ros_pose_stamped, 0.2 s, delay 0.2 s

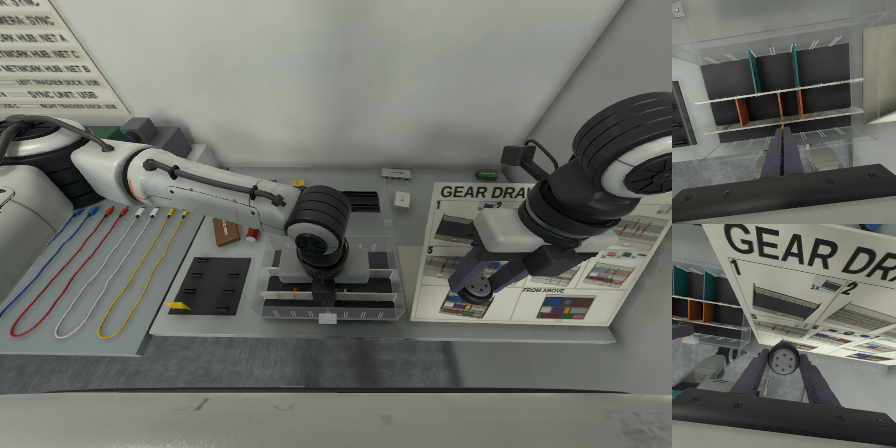R 299 -234 157, 0 0 -100, 0 -100 0, 56. L 303 17 61, 0 -1 -100, -1 -100 1, 2. Base. Head 0 52. Camera 145 0 514, 62 0 -79, 0 -100 0
right_pose: {position: {x: 0.2990, y: -0.2340, z: 0.1565}, orientation: {x: -1.000, y: 0.000, z: -0.001, w: 0.000}}
right_gripper: {position: 0.0560}
left_pose: {position: {x: 0.3033, y: 0.0166, z: 0.0613}, orientation: {x: 1.000, y: -0.005, z: 0.001, w: 0.003}}
left_gripper: {position: 0.0018}
base: {forward: 0.0000, left: 0.0000, turn_left: 0.000}
head: {pan: 0.001, tilt: 0.907}

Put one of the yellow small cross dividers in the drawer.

right_pose: {position: {x: 0.2991, y: -0.2339, z: 0.1565}, orientation: {x: -1.000, y: 0.001, z: -0.001, w: 0.001}}
right_gripper: {position: 0.0492}
left_pose: {position: {x: 0.3033, y: 0.0165, z: 0.0404}, orientation: {x: 1.000, y: -0.006, z: 0.001, w: 0.001}}
left_gripper: {position: 0.0000}
base: {forward: 0.0001, left: 0.0000, turn_left: 0.000}
head: {pan: 0.003, tilt: 0.906}
